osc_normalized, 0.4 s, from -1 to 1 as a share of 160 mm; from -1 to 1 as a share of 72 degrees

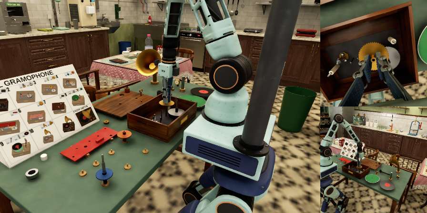R 363 -204 114, 0 0 -100, 0 -100 0, 13. Base. Camera -115 661 530, 46 -78 -42, -85 -52 3

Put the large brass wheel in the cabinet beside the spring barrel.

[-0.002, -0.002, -0.060, 0.000, 0.000, 0.000, 1.00, 0.000, 0.000, 0.000]
